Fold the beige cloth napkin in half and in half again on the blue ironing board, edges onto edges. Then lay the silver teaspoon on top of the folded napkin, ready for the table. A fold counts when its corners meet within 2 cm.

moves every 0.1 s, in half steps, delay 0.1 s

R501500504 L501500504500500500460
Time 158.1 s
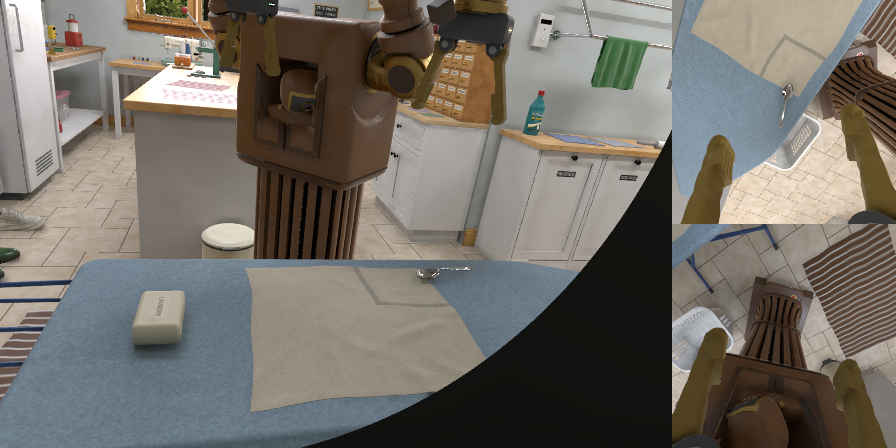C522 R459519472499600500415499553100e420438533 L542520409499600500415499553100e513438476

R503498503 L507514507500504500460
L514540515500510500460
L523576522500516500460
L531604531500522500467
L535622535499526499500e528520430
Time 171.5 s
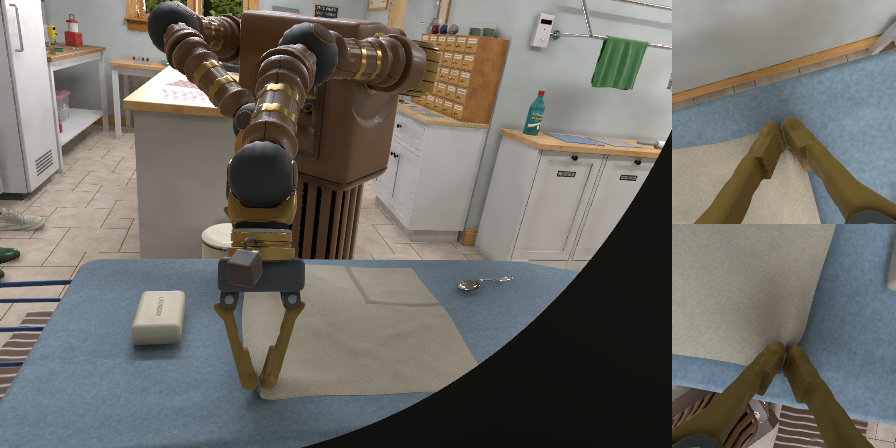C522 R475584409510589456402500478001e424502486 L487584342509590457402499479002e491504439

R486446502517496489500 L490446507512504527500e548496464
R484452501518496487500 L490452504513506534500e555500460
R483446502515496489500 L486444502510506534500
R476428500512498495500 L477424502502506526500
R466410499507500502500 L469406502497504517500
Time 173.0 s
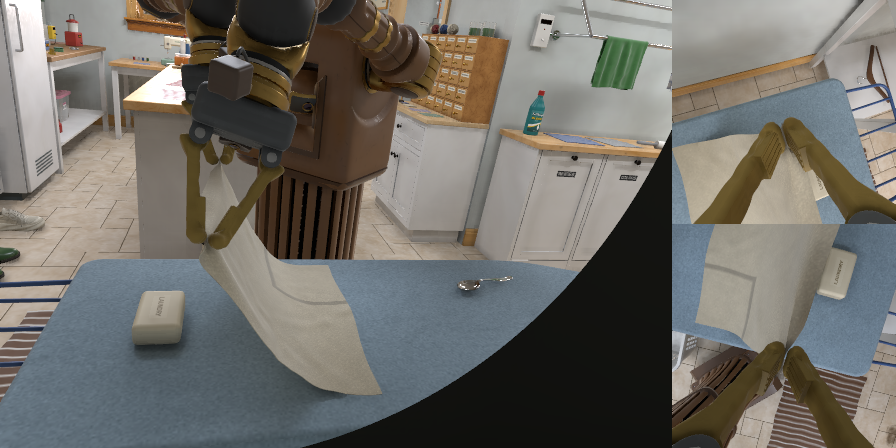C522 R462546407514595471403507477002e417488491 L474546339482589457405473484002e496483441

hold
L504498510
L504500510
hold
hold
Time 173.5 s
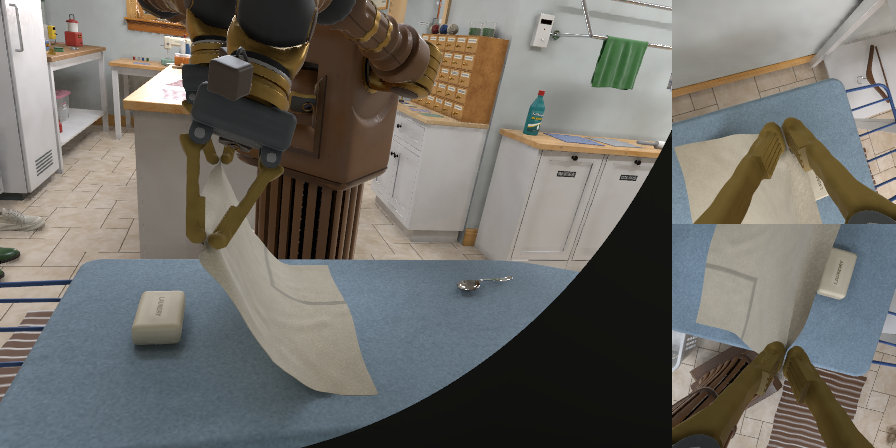C522 R462546407514595471403507477002e417488491 L474546339482589457405473484002e496482441

hold
hold
hold
hold
hold
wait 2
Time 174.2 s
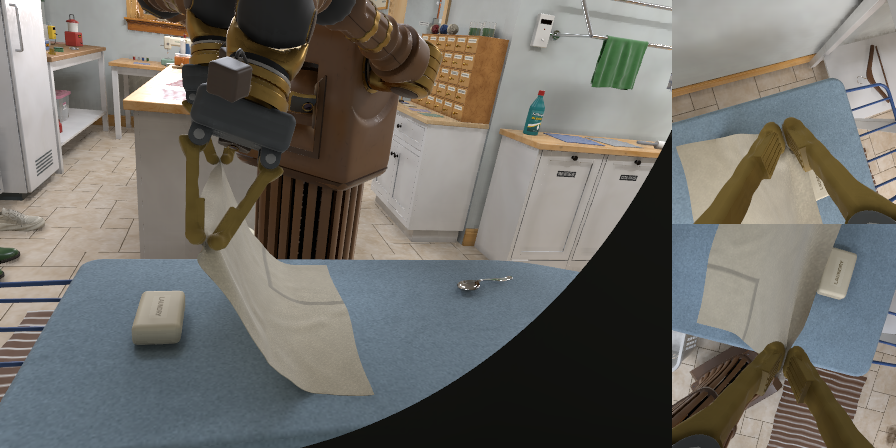C522 R462546407514595471403507477002e417488491 L474546339482589457405473484002e495483441

hold
R522512509497500497500 L526512514506500497500
R546526515497500494500 L550528519514500492500
R573546520496500490500 L578550526522498488500
R585558522495498486500 L595564529527498485500
R587570523492498483500 L599578531529498487500
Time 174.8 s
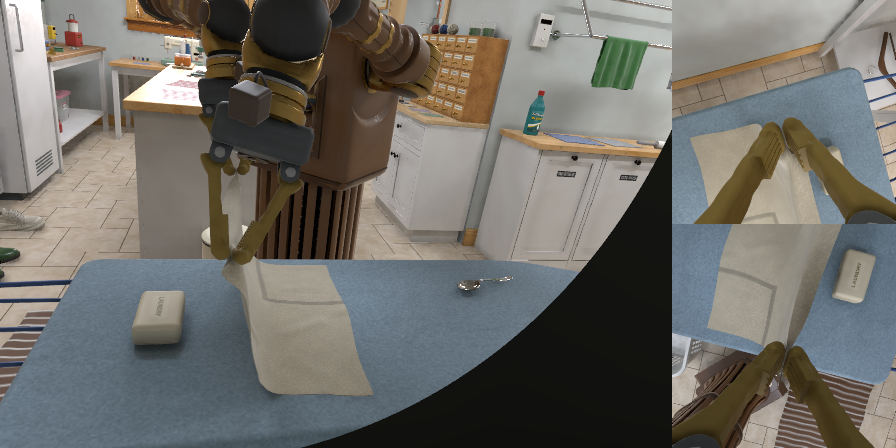C522 R469551409517594470403510477002e419489490 L481551341486592464404479483002e497484439

R584574523491498481500e513566482 L595584532526498487500
R578578523491498481500e512572483 L588588530522498491500
R574580521491498481500e508580488 L581590529517498492500
R569582521489498480500 L574588527516498494500
R563578521489498480500 L566582524512500495500
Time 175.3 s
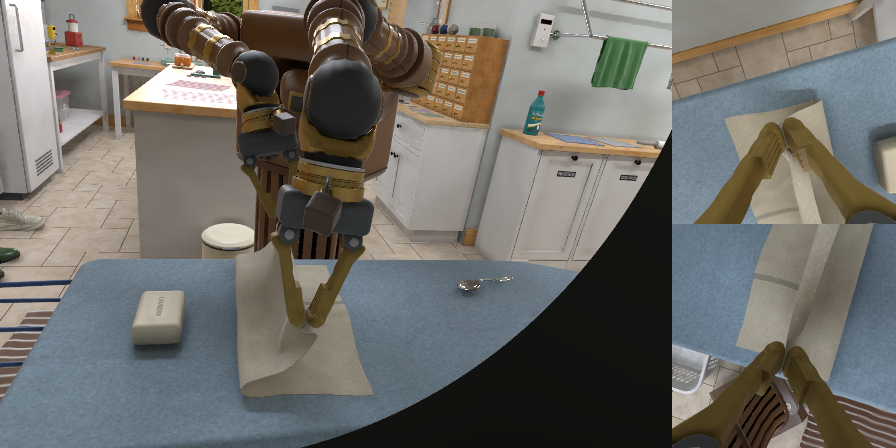C522 R486568412530589465406522475002e421497488 L499569345494598480403490479002e503491433

R556570519491498481500 L559572522510500496500e539584469
R547560519491498484500 L552562520506500497500e534580472
R540550517492498486500 L542552519504500499500e532576473
R533542515492498488500 L533542515504500499500e535568479
R522526512495498491500 L522526512e529560484
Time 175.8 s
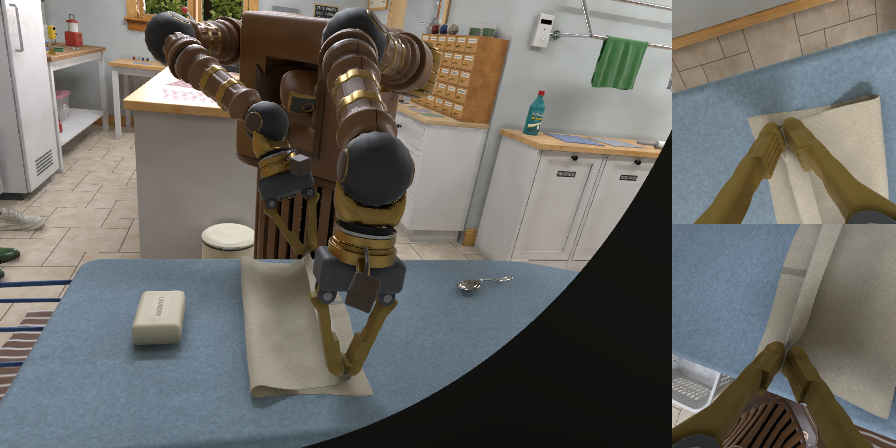C522 R497582415541582460410532472002e423508486 L510584348497599487402494479002e508499429

L512512510500500500500
R504502507
hold
L503496509
hold
hold
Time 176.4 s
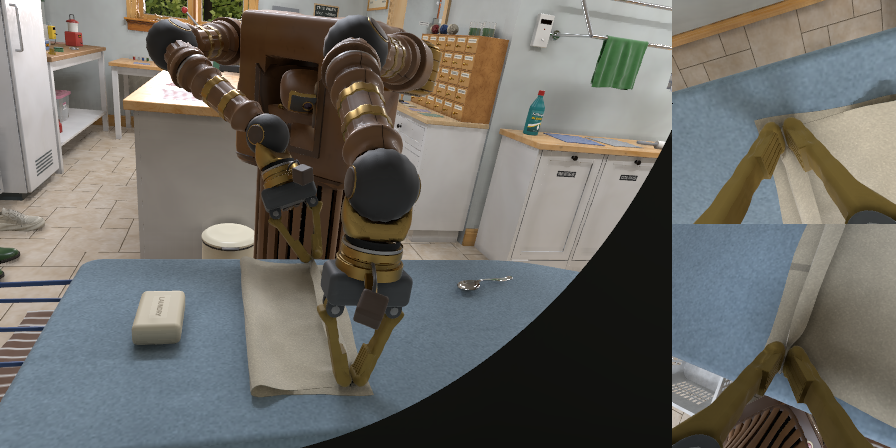C522 R499585416544580459411534470002e423511486 L512587349498599488402495479002e508501428

hold
L501494507
hold
hold
hold
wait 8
